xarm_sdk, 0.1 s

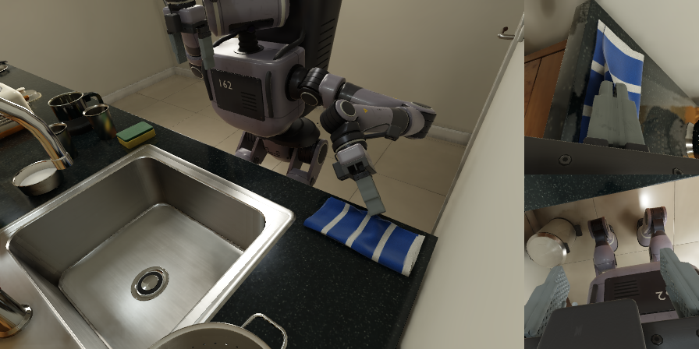R 336 57 1135, 0 0 -100, 0 -100 0, 94. L 400 581 942, 51 68 -53, 71 1 70, 2. Camera 830 678 1378, -58 -51 -64, -60 79 -9
right.set_servo_cartesian([335.9, 57.2, 1134.9, -179.9, 0.0, 0.0])
right.set_gripper_position(850)
left.set_servo_cartesian([400.2, 580.8, 942.0, 126.7, -28.4, 123.4])
left.set_gripper_position(15)

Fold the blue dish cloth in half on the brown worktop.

right.set_servo_cartesian([336.2, 57.2, 1134.7, -179.9, 0.0, 0.0])
left.set_servo_cartesian([390.3, 580.5, 939.7, 133.5, -31.7, 120.0])
left.set_gripper_position(0)
